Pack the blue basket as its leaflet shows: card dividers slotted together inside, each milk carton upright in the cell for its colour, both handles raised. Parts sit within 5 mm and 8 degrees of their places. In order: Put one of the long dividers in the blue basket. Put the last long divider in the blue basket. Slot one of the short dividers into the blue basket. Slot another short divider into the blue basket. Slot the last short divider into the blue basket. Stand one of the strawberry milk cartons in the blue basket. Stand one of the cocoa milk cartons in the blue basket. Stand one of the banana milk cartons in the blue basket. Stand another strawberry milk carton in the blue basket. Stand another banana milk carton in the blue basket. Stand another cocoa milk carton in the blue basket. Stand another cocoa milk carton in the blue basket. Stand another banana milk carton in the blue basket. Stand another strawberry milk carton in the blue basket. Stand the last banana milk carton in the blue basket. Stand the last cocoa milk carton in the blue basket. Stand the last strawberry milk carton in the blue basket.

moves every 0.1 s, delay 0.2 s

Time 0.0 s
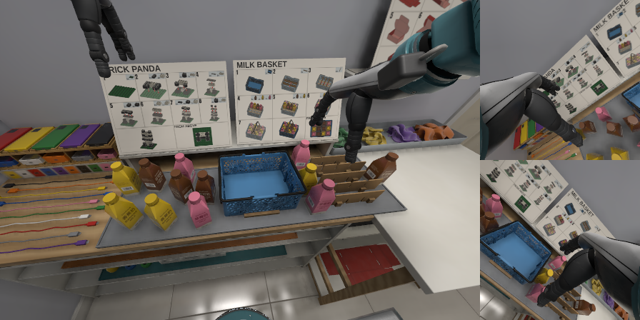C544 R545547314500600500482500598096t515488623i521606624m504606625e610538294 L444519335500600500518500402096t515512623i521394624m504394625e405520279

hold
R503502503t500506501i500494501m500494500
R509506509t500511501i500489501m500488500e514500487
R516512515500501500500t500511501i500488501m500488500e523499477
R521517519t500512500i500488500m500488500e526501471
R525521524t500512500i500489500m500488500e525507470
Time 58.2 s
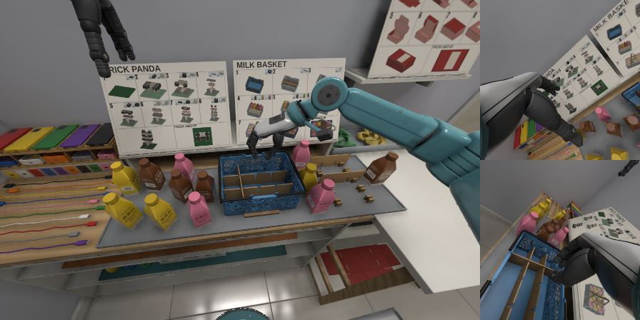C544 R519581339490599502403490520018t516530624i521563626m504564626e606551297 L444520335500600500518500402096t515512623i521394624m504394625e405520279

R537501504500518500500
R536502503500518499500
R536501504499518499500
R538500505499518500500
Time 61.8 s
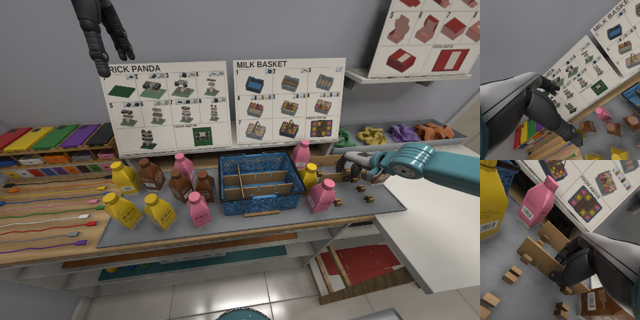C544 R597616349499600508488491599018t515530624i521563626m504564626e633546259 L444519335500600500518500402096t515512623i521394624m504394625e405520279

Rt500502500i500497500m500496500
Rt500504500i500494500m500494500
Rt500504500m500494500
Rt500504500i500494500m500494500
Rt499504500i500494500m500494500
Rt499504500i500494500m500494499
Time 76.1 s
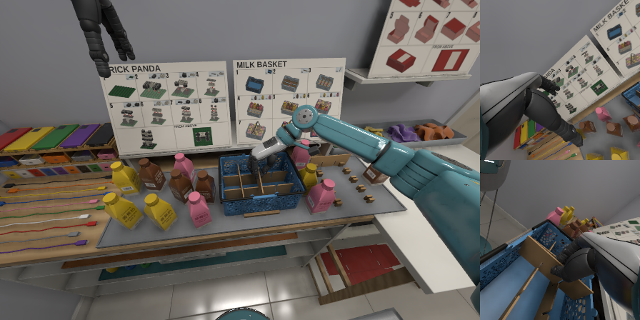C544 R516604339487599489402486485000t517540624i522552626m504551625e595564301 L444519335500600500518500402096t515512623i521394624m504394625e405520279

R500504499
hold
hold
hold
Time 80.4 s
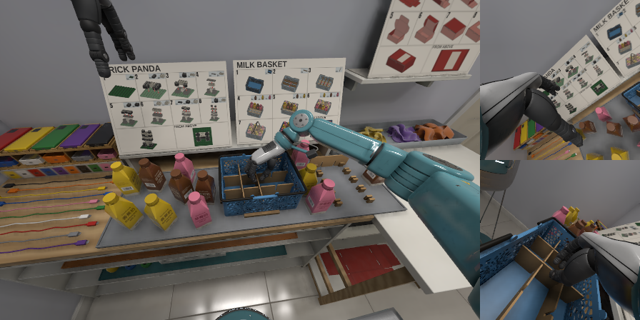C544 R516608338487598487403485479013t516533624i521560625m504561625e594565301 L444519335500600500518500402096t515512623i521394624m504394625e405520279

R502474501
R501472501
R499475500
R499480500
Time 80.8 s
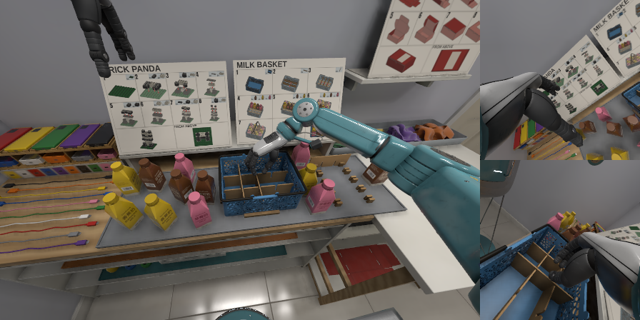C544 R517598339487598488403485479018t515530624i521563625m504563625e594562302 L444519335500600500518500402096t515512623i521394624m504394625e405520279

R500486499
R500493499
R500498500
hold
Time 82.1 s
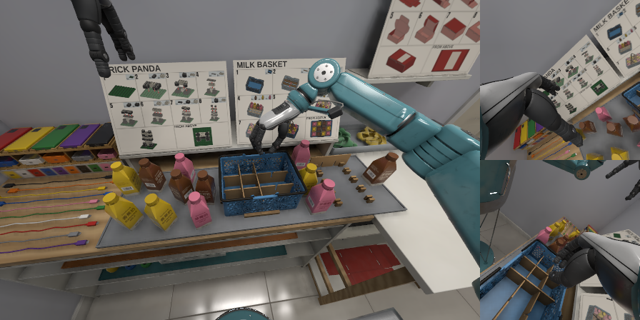C544 R521576339487599488402486484018t515530624i521563625m504564625e596551304 L444519335500600500518500402096t515512623i521394624m504394625e405520279

R528503511501519499500
R528503512500519499500
R528504512500518499500e521495483
R528504512501518498500
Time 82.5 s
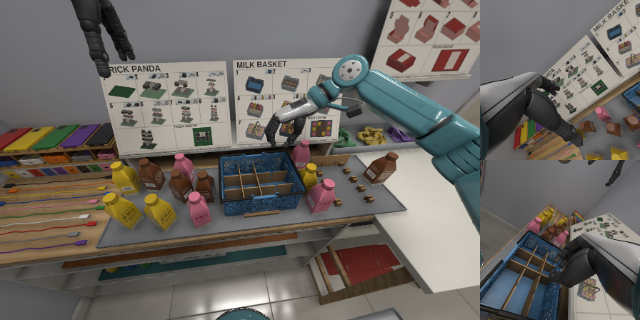C544 R532575344486599493401487509018t515530624i521563625m504564625e606550298 L444519335500600500518500402096t515512623i521394624m504394625e405520279

R528502513501518498500
R528502513500518499500
R527502513501518499500
R527503513501518499500
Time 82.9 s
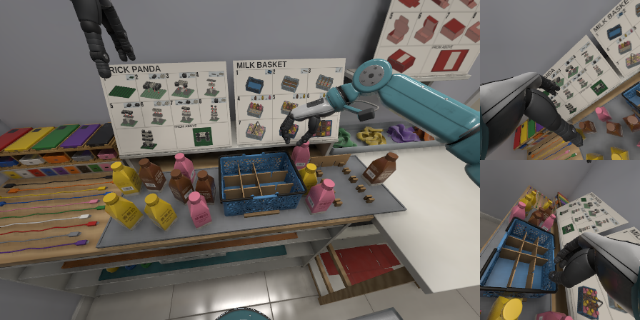C544 R544576350487599497407489534018t515530624i521563625m504564625e614548291 L444520335500600500518500402096t515512623i521394624m504394625e405520279

R528503512501518498500
R528504512500519498500
R527503512500519499500
R527502512501518499500
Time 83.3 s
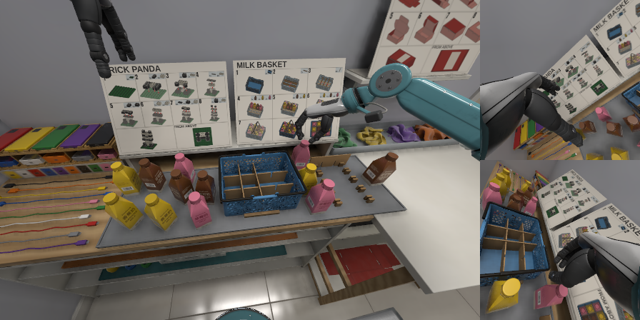C544 R555577355489599501419490558018t515530624i521563625m504564625e619547285 L444520335500600500518500402096t515512623i521394624m504394625e405520279

R527502512501518498500
R526503512501518498500
R525503512501518498500
R525503512501518499500
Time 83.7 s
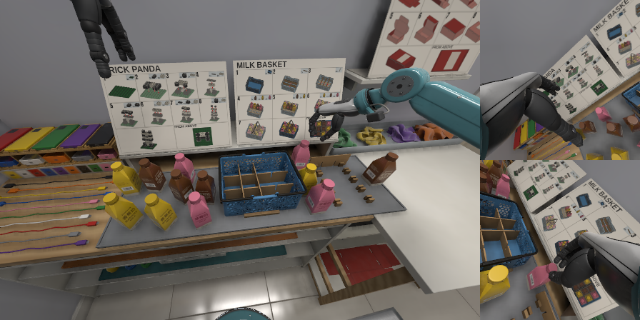C544 R567579360491600504438491578018t515530624i521563625m504564625e623547280 L444520335500600500518500402096t515512623i521394624m504394625e405520279

R526503512501519499500
R528503511500519498500
R529504511500518498500
R528506512501517498500
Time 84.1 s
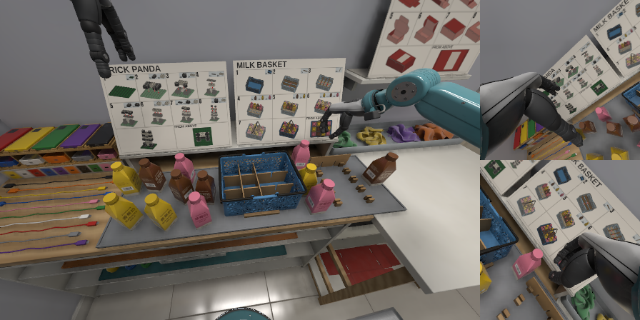C544 R577580365494600507457491590018t515530624i521563625m504564625e624546278 L444520335500600500518500402096t515512623i521394624m504394625e405520279

R524513510501516499500
R519521508501513499500e501501498
R514533506500507499500e501503498
R510541505
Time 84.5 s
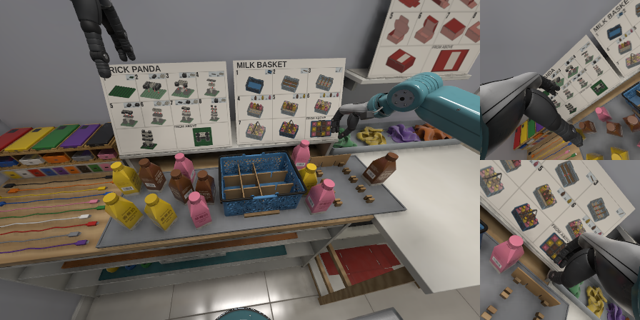C544 R589584370498600508484491598018t515530624i521563625m504564625e625547277 L444520335500600500518500402096t515512623i521394624m504394625e405520279

R507542503
R505538501501500500500
R503529500
R503521501
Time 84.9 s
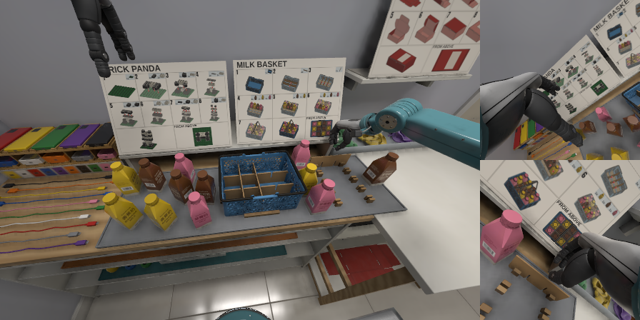C544 R594600372499600508488492599018t515530624i521563625m504564625e625549276 L444519335500600500518500402096t515512623i521394624m504394625e405520279

R501513501
R500507499
R500506498
R501509499
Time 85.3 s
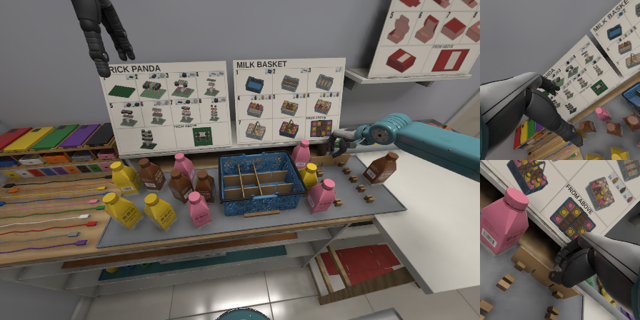C544 R594608372498600509488491599018t515530624i521563625m504563625e624552277 L444519335500600500518500402096t515512623i521394624m504394625e405520279

R500511499
R499512499
R500511500
R501508501
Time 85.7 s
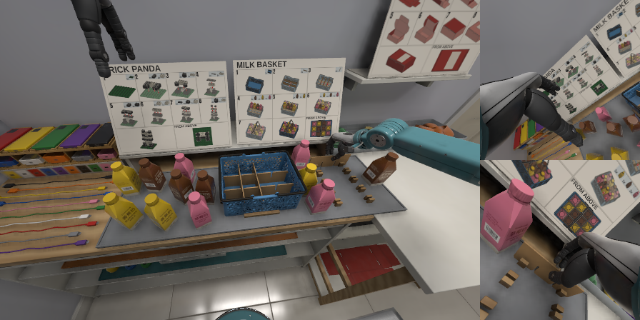C544 R594612371499600509488491599018t515530624i521563625m504563625e624553276 L444519335500600500518500402096t515512623i521394624m504394625e405520279

R500506501
R499504500
R499502500
hold
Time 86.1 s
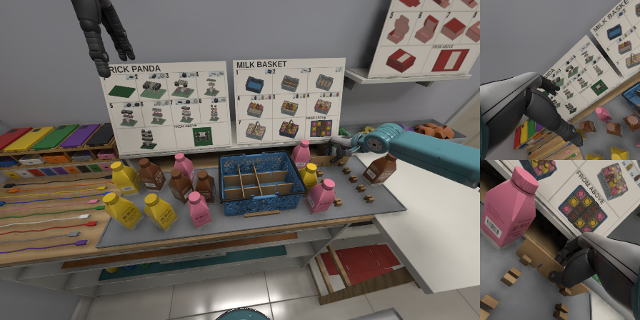C544 R594615372499600509488491599018t515530624i521563625m504563625e624554277 L444519335500600500518500402096t515512623i521394624m504394625e405520279

hold
Rt500504500i500496500m500496500
hold
Rm500496500
Rt500503500i500496500m500496500
Rt500503500i500496500m500496500
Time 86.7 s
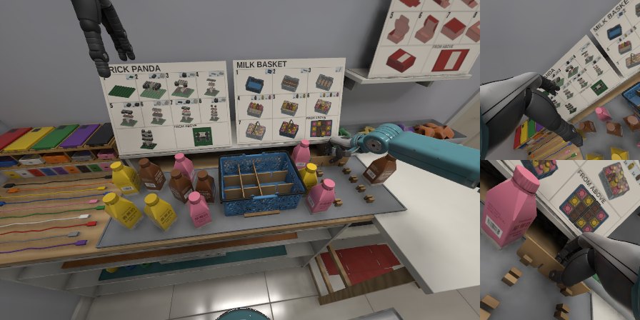C544 R594615372499600509488491599013t516532624i521561625m504561625e624554277 L444519335500600500518500402096t515512623i521394624m504394625e405520279

Ri500496500m500496500
Rt499503500i500496500m500495500
Rt499503500i500496500m500495500
Rt500503500i500496500m500496500
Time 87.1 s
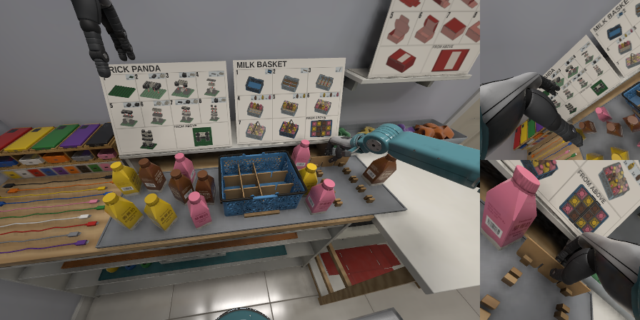C544 R594615372499600509488491599005t516536624i521556625m504556625e624554277 L444519335500600500518500402096t515512623i521394624m504394625e405520279

Rt500499500i500498500m501500500
Rt501510496i500494497m500497498
Rt502521491i499488494m501494496
Rt503528487i498484492m500491495
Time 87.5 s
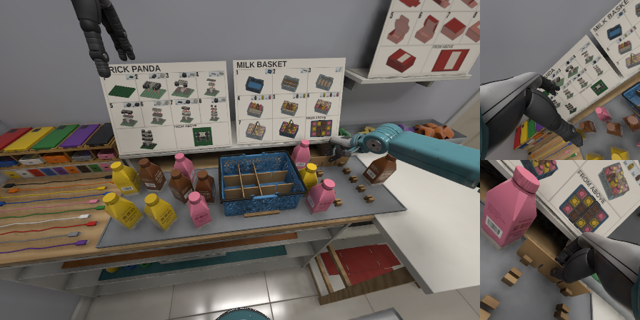C544 R594615372499600509488491599001t515537624i521553626m504553626e624554277 L444519335500600500518500402096t515512623i521394624m504394625e405520279

hold
hold
Rm501492496
hold
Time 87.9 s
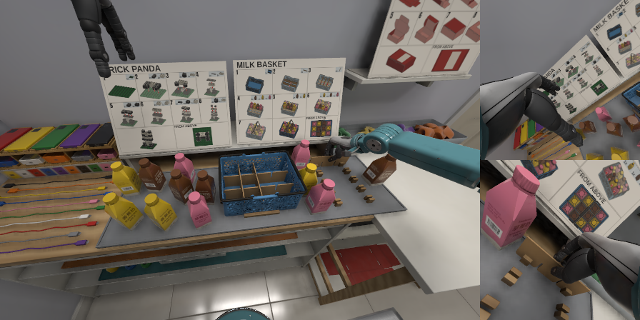C544 R594615372499600509488491599000t517539623i527550624m504551624e624554277 L444519335500600500518500402096t515512623i521394624m504394625e405520279

hold
R500492500
R500482501
R500470501i492485492
R500463500
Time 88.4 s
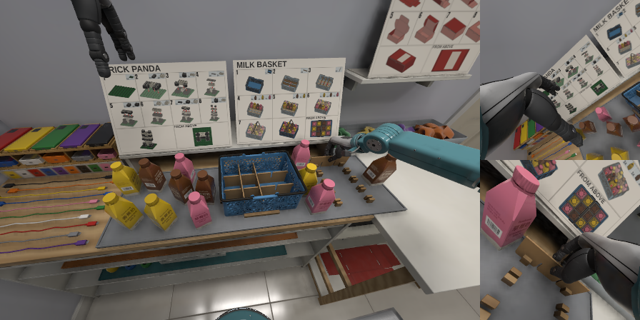C544 R594615371499600509488491599000t517539623i527550624m504551624e624554277 L444519335500600500518500402096t515512623i521394624m504394625e405520279

R500457499
R500453500
R500450500
R500451499e500486503
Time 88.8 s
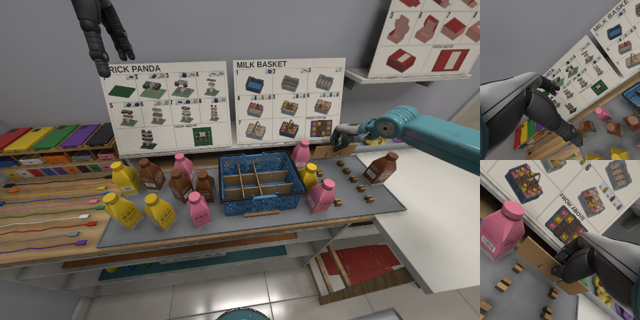C544 R594600372499600509488491599000t516539623i523551624m504552625e625550276 L444519335500600500518500402096t515512623i521394624m504394625e405520279

R496457497499497500500
R490467496500494500500
R482481493500489500500t503526488m501491495
R476492490500484500500
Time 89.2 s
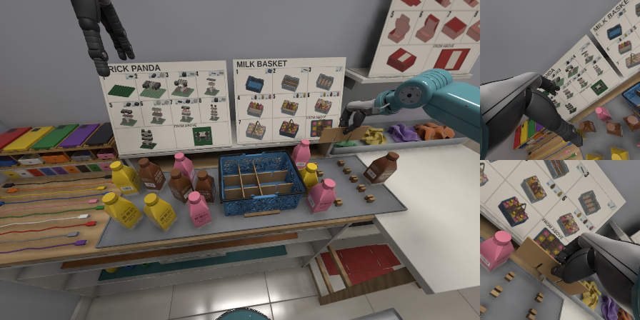C544 R594579371499600509486491599000t516539623i523551624m504552625e625544276 L444519334500600500518500402096t515512623i521394624m504394625e405520279

R473497488500481500500
R473499487500481500500
R473499487500481501500
R474500487499481501500
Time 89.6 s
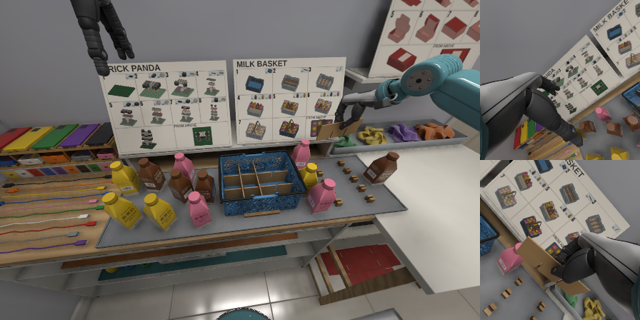C544 R585574367497600509466491594000t516540623i523551625m504552625e625543277 L444519334500600500518500402096t515512623i521394624m504394625e405520279

R473501487499481500500
R472502487500481500500
R472501486500482501500
R472501486500482501500
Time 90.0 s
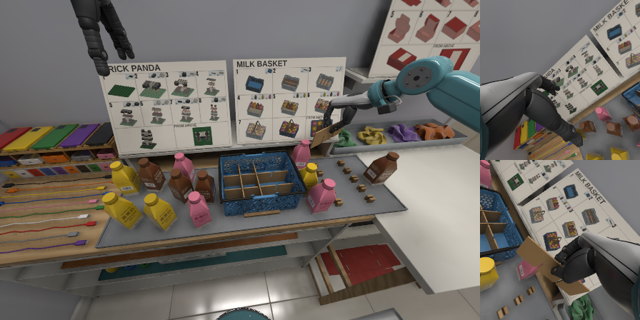C544 R573573361495600507441491580000t516540623i523551625m504552625e624544278 L444519334500600500518500402096t515512623i521394624m504394625e405520279

R473500486500481500500
R474499487500481500500
R474498488499481501500e491499512
R473499488499481501500
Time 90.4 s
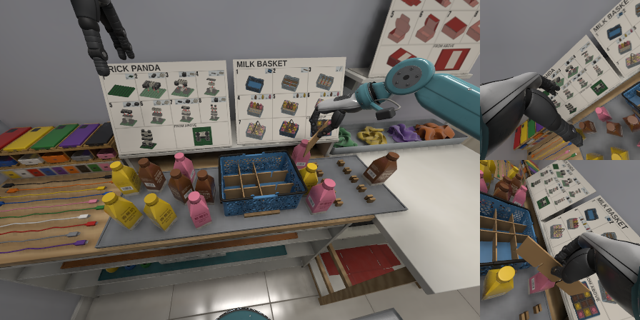C544 R561574355493600506422491561000t516540623i523551625m504552625e622545281 L444519334500600500518500402096t515512623i521394624m504394625e405520279

R472499488500481500500
R472500487500481500500
R474499487500482500500
R475498488500482500500i497483491m501490494
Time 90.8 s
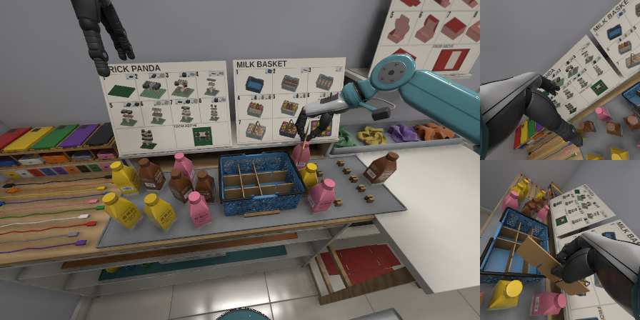C544 R549574350491600503408490537000t516540623i523551625m504552625e618546287 L444519334500600500518500402096t515512623i521394624m504394625e405520279

R475499488500481501500
R474501487499481501500
R478508488499484500500t504525488i500484492m501491495
R483514490500487500500
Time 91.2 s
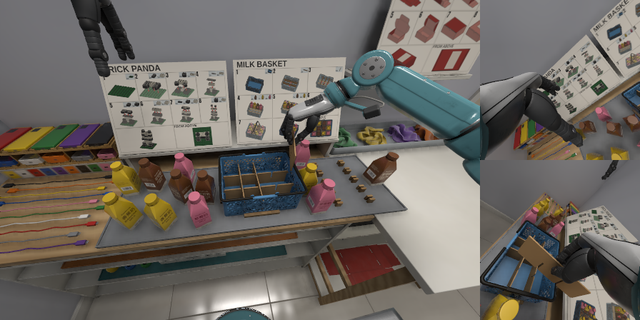C544 R538573344490599501401490511000t515540623i520552624m504551624e612547293 L444519334500600500518500402096t515512623i521394624m504394625e405520279

R490522494500492500500
R495527498
R498526501e501507497
R499520501
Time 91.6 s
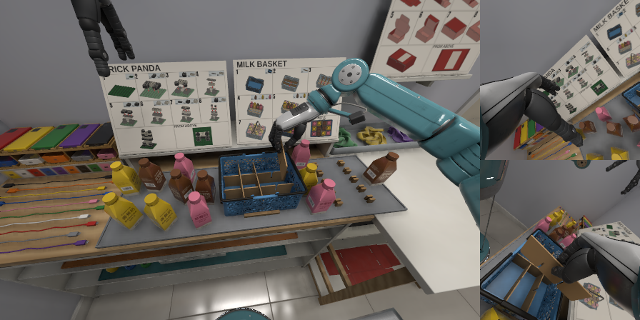C544 R531578340490599498401490491000t515540623i519552625m504551624e607551297 L444519334500600500518500402096t515512623i521394624m504394625e405520279

R500510500
R500504500
hold
hold
